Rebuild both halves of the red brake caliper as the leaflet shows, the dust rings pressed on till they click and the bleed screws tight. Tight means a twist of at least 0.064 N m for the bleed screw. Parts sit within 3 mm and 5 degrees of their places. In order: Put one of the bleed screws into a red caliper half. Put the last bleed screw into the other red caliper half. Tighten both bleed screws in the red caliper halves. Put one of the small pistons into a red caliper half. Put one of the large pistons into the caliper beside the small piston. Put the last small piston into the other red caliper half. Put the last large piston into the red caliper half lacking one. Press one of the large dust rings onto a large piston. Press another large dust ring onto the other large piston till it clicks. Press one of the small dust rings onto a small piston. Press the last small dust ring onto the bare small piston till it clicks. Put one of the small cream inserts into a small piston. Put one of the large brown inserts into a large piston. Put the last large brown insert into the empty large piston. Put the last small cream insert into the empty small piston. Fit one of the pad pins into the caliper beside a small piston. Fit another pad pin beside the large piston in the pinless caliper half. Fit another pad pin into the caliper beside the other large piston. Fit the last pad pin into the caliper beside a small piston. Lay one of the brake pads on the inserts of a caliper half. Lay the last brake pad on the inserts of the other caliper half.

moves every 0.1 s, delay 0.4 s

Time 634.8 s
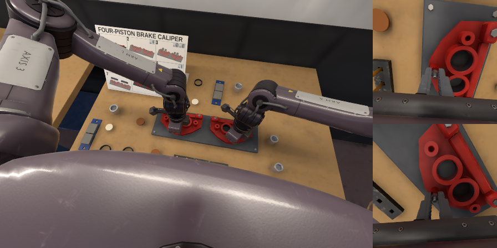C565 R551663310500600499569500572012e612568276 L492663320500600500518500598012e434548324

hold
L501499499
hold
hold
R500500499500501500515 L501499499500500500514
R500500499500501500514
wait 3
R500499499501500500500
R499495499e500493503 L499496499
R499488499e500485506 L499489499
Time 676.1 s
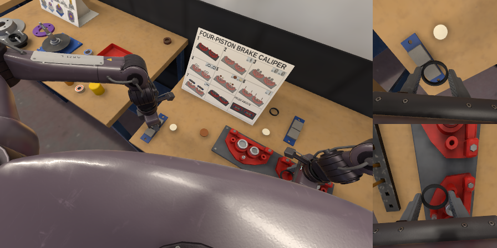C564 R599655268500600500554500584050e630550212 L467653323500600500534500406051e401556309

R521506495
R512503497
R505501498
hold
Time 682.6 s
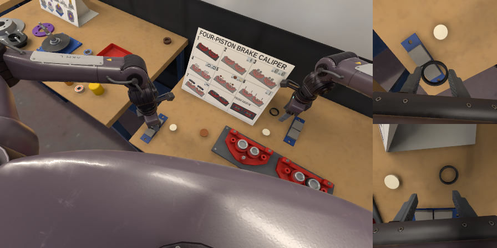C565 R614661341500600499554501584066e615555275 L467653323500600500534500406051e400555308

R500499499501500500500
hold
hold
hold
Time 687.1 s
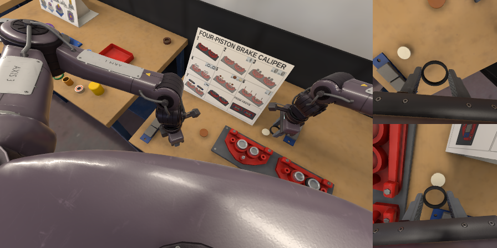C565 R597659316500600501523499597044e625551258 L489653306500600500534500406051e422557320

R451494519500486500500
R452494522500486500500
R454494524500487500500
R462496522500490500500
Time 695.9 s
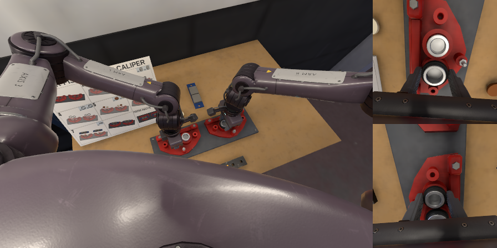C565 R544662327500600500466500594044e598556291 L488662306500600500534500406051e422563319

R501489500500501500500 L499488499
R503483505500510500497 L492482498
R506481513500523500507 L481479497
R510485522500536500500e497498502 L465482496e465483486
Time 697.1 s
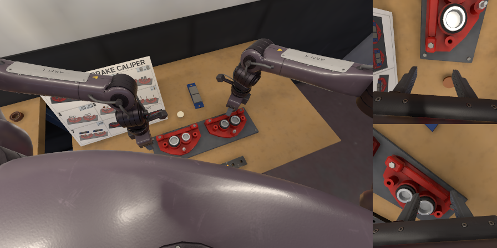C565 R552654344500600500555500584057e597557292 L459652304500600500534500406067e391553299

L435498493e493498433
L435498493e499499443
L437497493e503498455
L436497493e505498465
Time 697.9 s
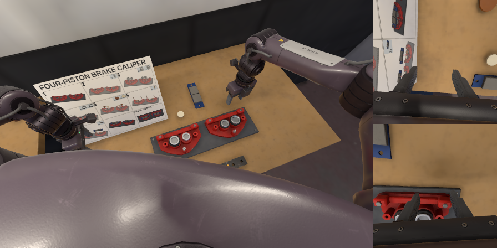C565 R557654354500600500589500545057e593559294 L406650300501600500535500406067e373549239

L445497524e494501532
L455497540e493502548
L467497552e496502559
L475497559e501504567
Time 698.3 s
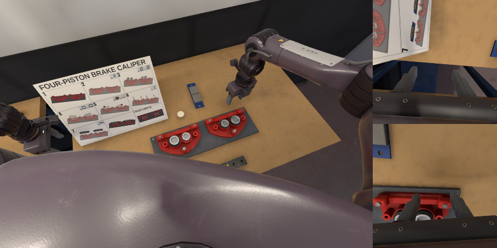C565 R557654354500600500589500546057e593559295 L373649298501600500535500406067e374548231

L479496561
L483496556501511501500
L488497547501530501500
L495497542500544501500
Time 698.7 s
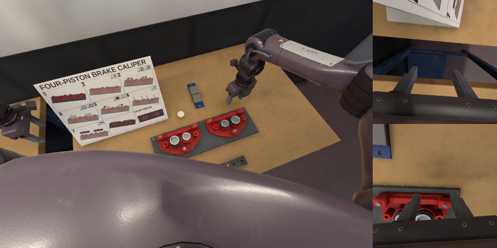C565 R557654354500600500589500546057e593559295 L353649314501600500535500406067e372548249

L502497539500549501500
L511497538501551501500
L519497535501552501500e528502539
L527497530501551501500
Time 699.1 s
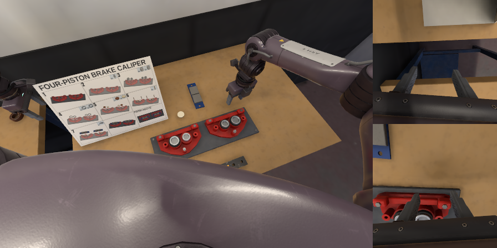C565 R557654353500600500589500546057e593559294 L345648338501600500514500401067e377550276

L532496524501551501500
L541497520500541500500
L552497518500522500500
L560497518500508500500
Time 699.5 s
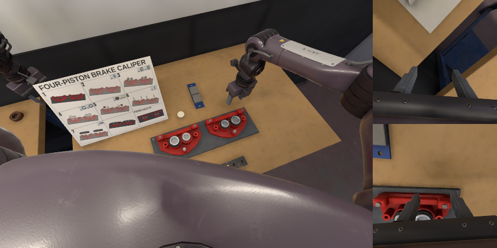C565 R557654353500600500589500546057e593559293 L347647353501600500450501413067e389552296

L562496518500502500500
L563496519
L563497519
L556497516
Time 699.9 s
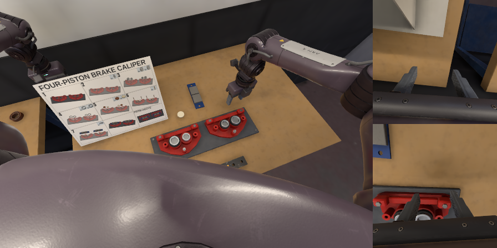C565 R557654353500600500589500546057e593559294 L366646365501600500407500464067e392549300

L543497511
L529498507
L518498503
L510498501
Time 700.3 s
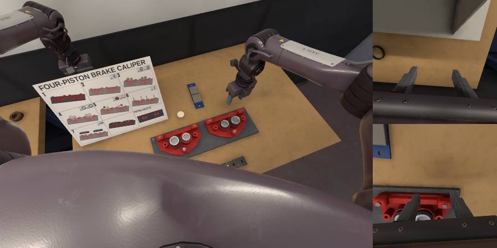C565 R557654353500600500589500546057e593559294 L393645375500600500406500466067e396548305

hold
hold
hold
hold
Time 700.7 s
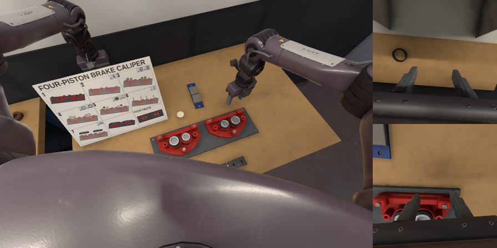C565 R557654353500600500589500546057e593559293 L406645379500600500406500466067e401548309

hold
R502499498 L502498497
L502497497
hold
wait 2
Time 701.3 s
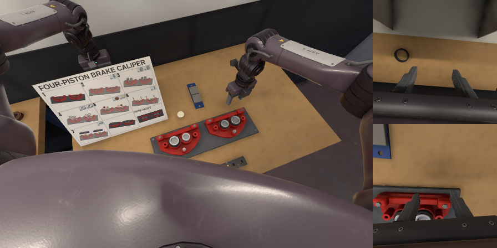C565 R557654353500600500589500546057e593559293 L407645379501600500406500466067e402548309

R500494498
R501487498501500500500
R501480499e501487501 L501499498
R501477498e500481502
R501481498e497483504
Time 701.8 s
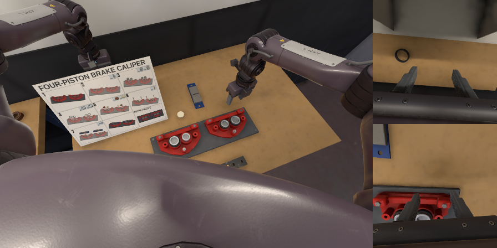C565 R557654353500600500589500546057e593559293 L407644379501600500406500465067e402548309

R501488498e496489504
R500494499e495496504
hold
hold
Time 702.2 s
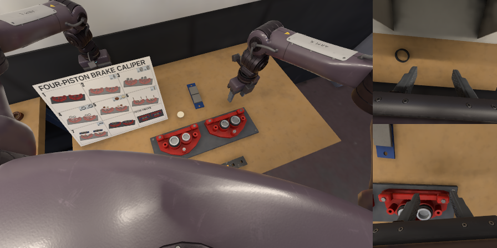C565 R557646353500600501589500546057e595554293 L407644379501600500406500466067e402548309

hold
R501502498 L501501498
R501508498e496510502 L500508498e505511503
R501516498e496519502 L501516498e504520503
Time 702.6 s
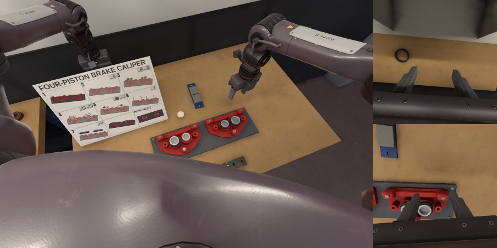C565 R557643353500600500589500546057e595551293 L407645379501600500406500466067e402548309

R501521498e496524502 L501520498e504524502
R501520499e496521502 L501518499e505522503
R501515498e496517502 L500515498e505518503
R501507498e496510502 Le504510503
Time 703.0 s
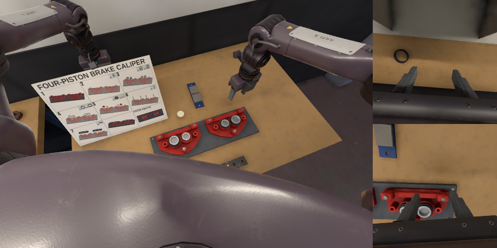C565 R557644353500600500589500546057e595551294 L407645379501600500406501466067e402548309

L501500498
hold
hold
hold
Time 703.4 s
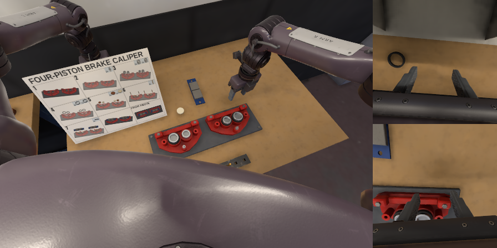C565 R557644353500600500589500546057e595551293 L407645379501600500406500466067e402548309

L507497501
L514495504
L523496508
L530498512
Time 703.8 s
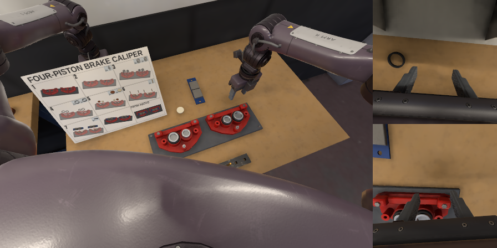C565 R557643353500600500589500546057e595551293 L407645379501600500406500466067e402548309

L538499515500500501500
L540502517
L533510513
L522517507
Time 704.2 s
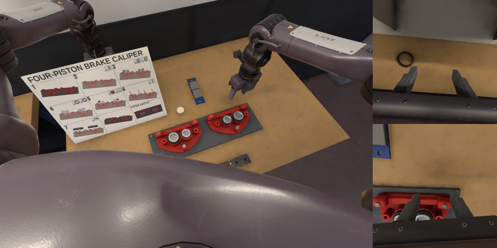C565 R557643353500600500589500546057e595551293 L415644382501600500406501466067e405548312

L512515502501500500500
L506509500
L502504498
hold
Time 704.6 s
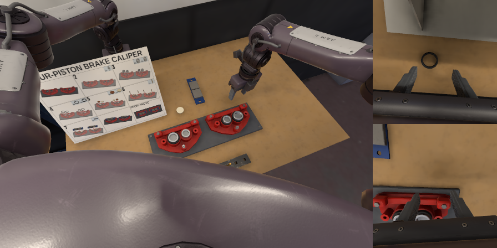C565 R557644353500600500589500546057e594551293 L429647389500600499406499465067e419551319

hold
hold
L500505498
L500512497
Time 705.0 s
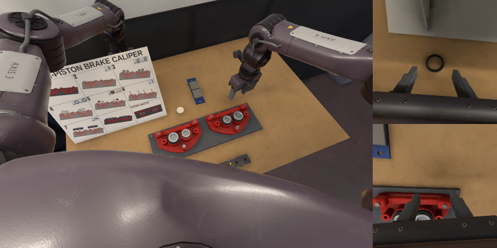C565 R557643353500600500589500546057e595551293 L432651390500600500406500466067e424555320

L500519497
L501523497
L502519497
L501512497500500500469
L500506497
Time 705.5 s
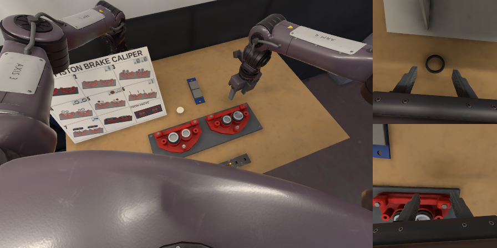C565 R557643353500600500589500546057e595551293 L431654390500600500406500465067e425556320

L500503496
hold
hold
hold
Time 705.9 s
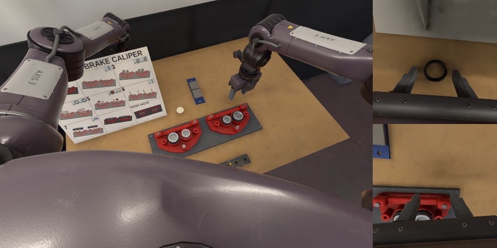C565 R557643353500600500589500546057e595551293 L431662391500600500406500465067e431563321

hold
hold
hold
L501498495
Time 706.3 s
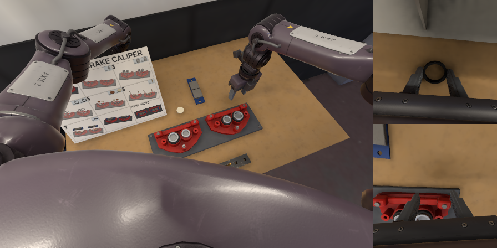C565 R557643353500600500589500546057e595551293 L431664391500600500406500466045e432564321

L501498494
L500497494
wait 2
L501499496
hold
L498493495
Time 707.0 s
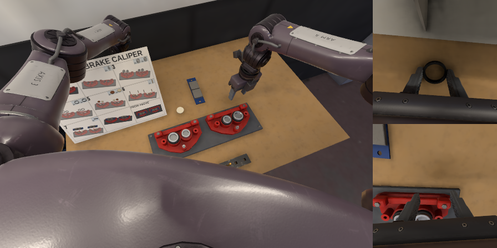C565 R557643353500600500589500546057e595551293 L431663390500600500406500466045e430563321

L495486493
L490477492
L486469491
L472462485
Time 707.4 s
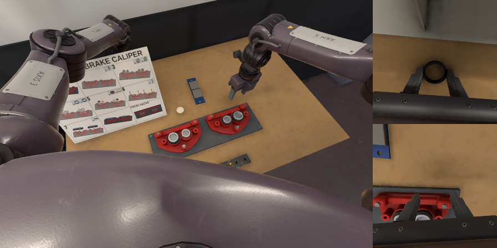C565 R557643353500600500589500546057e595551293 L431663390500600500406500466045e430563321

L456460480
L440472475
L431489471
L427498470
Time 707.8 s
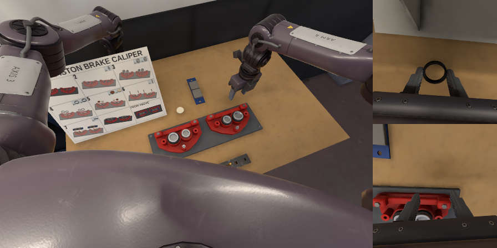C565 R557643353500600500589500546057e595551293 L427655388500600500406500465045e420556319

L427499471
L428499470e482499483
L429499470500499501500e489501487
L435497473500489501500e495505495
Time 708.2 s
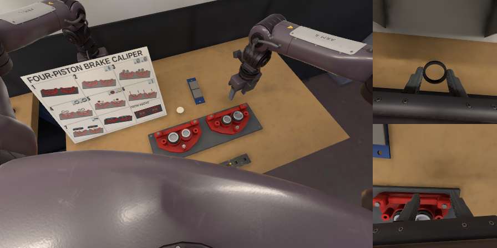C565 R557643353500600500589500546057e595551293 L403643379500600500406500466045e400548308

L443498474500475500500e501509499
L454498474500462500500
L465499470500452501500
L475499464500448501500
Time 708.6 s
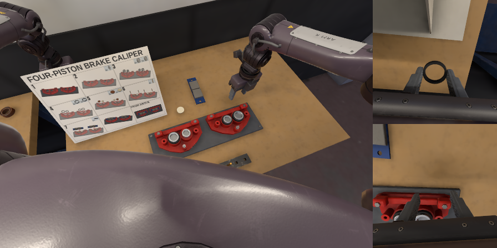C565 R557643353500600500589500546057e595551293 L371643367500600500406500465045e391548299

L483498459500447501500
L492498456500447500500
L501499455500448500500
L511499451500461500500
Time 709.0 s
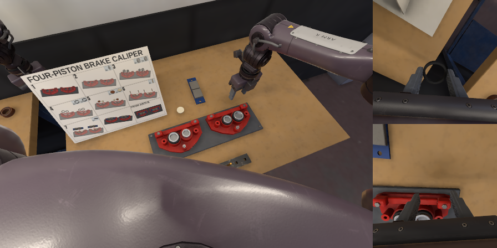C565 R557643353500600500589500546057e595551293 L349643355500600500438500422045e387551294

L519498446500478500500
Re495501502 L525498438500489499500e491499433
L530500431e497496430
L540501435500499499500e505492437
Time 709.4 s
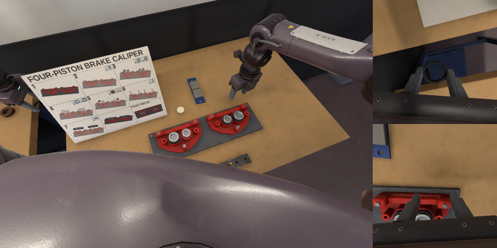C565 R558643353500600500589500546057e596551294 L344643337500600500513500401045e377550274

L554499446e508492447
L568499468e507497467
L576500490e502497495
L580500504e495494521
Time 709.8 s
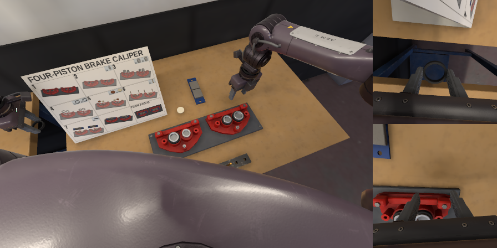C565 R558643353500600500589500546057e595551294 L354643312500600500534501406045e372548244

L581501508e492499535
L581501508e492507548
L580499507
L579498507
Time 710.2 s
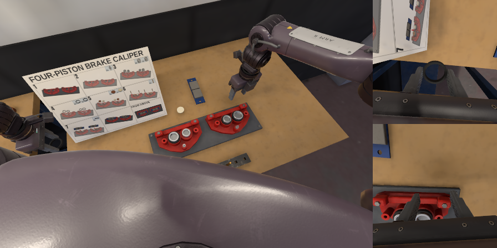C564 R558644354500600500589500546057e595551295 L381643297499600501535501406045e375546229

L577499507
L576500507
L574500507e537508591
L573499507e551505586
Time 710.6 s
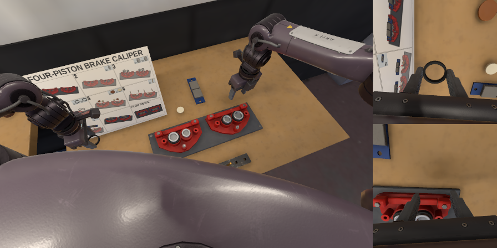C565 R557643354500600500589500546057e595551294 L416643301499600500534500406045e372547248

L573498508e562507576
L576499507e571509565
L577499505500500499500e579493555
L574499505e582476543
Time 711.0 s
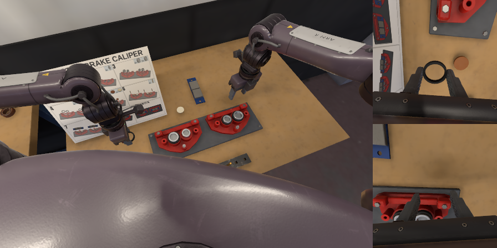C565 R557643354500600500589500546057e595551294 L449643304500600500534500406045e382552286

Re497501502 L558500505e568474526
L539503503e547486512
L521506501e524497505
L510506500e513504502
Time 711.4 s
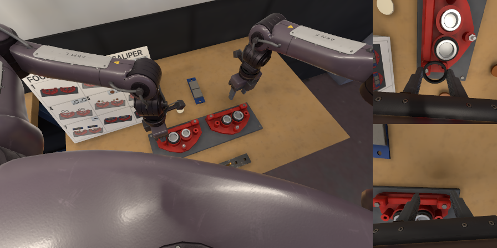C565 R557643353500600500589500546057e595551293 L481643308499600499535500406045e412552316

L503504500
hold
hold
hold
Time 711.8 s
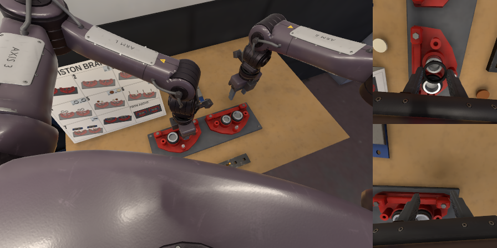C565 R557643353500600500589500546057e594551293 L499645310499600500535500406045e433545323

hold
hold
L499499500
L499500502
hold
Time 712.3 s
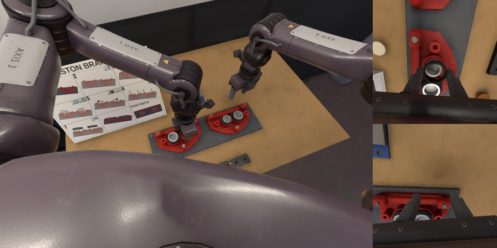C565 R557643353500600500589500546057e594551293 L500645310500600500534500406045e435546324

L499500500
hold
hold
L500500499
L499503498
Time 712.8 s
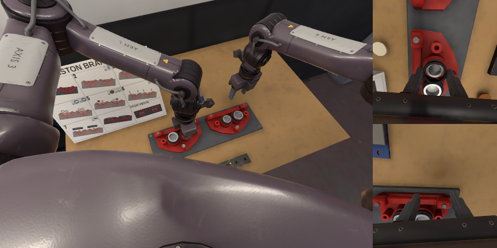C565 R557643353500600500589500546057e594551293 L500646311500600500534500406045e435546323

L498505498
L498505498
L499504499
L500503499
L500503499
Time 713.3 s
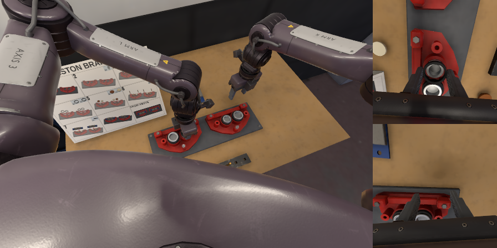C565 R557643353500600500589500546057e594551293 L500647311500600500534500406045e435546324

L499504499
L499504499
L500505499
L500505499
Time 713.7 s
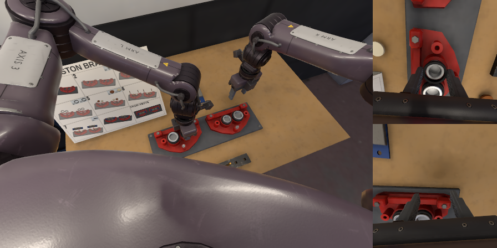C565 R557643353500600500589500546057e594551293 L500648310500600500534500406045e435548324

L500504499
L499502499
L499502499
hold
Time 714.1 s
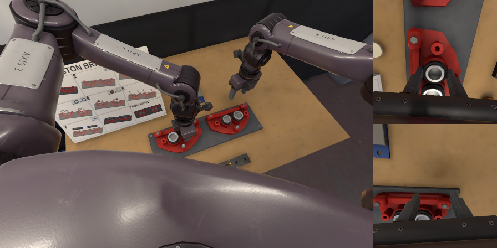C565 R557643353500600500589500546057e594551293 L500651310500600500534500406045e435549324

hold
L499501498
hold
L499500498
L499499499
hold
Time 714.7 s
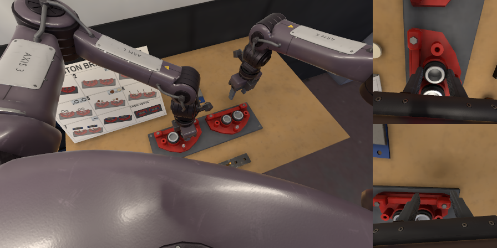C565 R557643353500600500589500546057e594551294 L500651311500600500534500406045e435550324

L499498499
hold
hold
hold
L499498498501500500516
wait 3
